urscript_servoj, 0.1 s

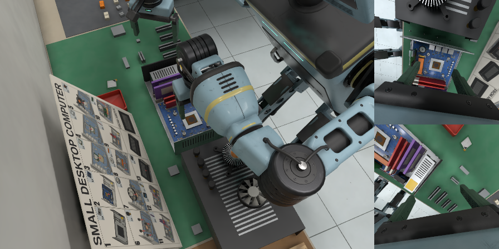R joints 149 64 -101 127 107 -93 18, 401 -278 957, 0 0 -100, 70 -71 0, 110. L joints 125 12 -82 105 95 -98 -5, 418 -11 919, -1 1 -100, 99 -14 -1, 78. Torso joints 332. Base. Camera 668 400 1641, -24 -45 -86, -87 50 -2
servoj([2.6070, 1.1108, -1.7706, 2.2152, 1.8742, -1.6269, 0.3122]) # right
rq_move(0) # right
servoj([2.1830, 0.2141, -1.4336, 1.8354, 1.6654, -1.7058, -0.0815]) # left
rq_move(74) # left
set_torso([0.332])
set_base([0.000, 0.000, 0.0000])

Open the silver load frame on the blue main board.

servoj([2.6095, 1.1099, -1.7684, 2.2147, 1.8770, -1.6283, 0.3134]) # right
servoj([2.1549, 0.1382, -1.4971, 1.7726, 1.6105, -1.6420, -0.0766]) # left
set_torso([0.331])
